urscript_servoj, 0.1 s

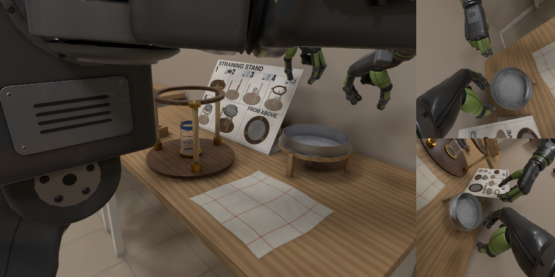R joints 85 36 -83 74 103 -50 -63, 632 -121 236, 43 1 -90, 7 100 4, 43, tips 15 18 124, 24 76 125, 6 76 125, -10 40 67, -21 40 59. L joints 88 23 -77 65 91 -64 -33, 633 69 265, 17 11 -98, -37 93 4, 43, tips 15 -18 125, 24 -75 126, 6 -76 126, -10 -40 66, -21 -39 60. Torso joints 448. Base. Camera -21 -415 395, 53 76 -38, 82 -57 -1
servoj([1.4851, 0.6309, -1.4546, 1.2973, 1.8046, -0.8707, -1.0918]) # right
rq_move(141) # right
set_thumb([0.015, 0.018, 0.124]) # right
set_index([0.024, 0.076, 0.125]) # right
set_middle([0.006, 0.076, 0.125]) # right
set_ring([-0.010, 0.040, 0.067]) # right
set_little([-0.021, 0.040, 0.059]) # right
servoj([1.5320, 0.4020, -1.3522, 1.1298, 1.5862, -1.1154, -0.5694]) # left
rq_move(141) # left
set_thumb([0.015, -0.018, 0.125]) # left
set_index([0.024, -0.075, 0.126]) # left
set_middle([0.006, -0.076, 0.126]) # left
set_ring([-0.010, -0.040, 0.066]) # left
set_little([-0.021, -0.039, 0.060]) # left
set_torso([0.448])
set_base([0.000, 0.000, 0.0000])

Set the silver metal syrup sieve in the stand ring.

servoj([1.4497, 0.5583, -1.3997, 1.1609, 1.8762, -0.9380, -1.3373]) # right
set_middle([0.006, 0.075, 0.126]) # right
set_ring([-0.010, 0.040, 0.066]) # right
servoj([1.5100, 0.3976, -1.3253, 1.0758, 1.6407, -1.1581, -0.7518]) # left
rq_move(140) # left
set_thumb([0.015, -0.017, 0.125]) # left
set_little([-0.021, -0.039, 0.059]) # left
set_base([0.000, 0.000, 0.0002])
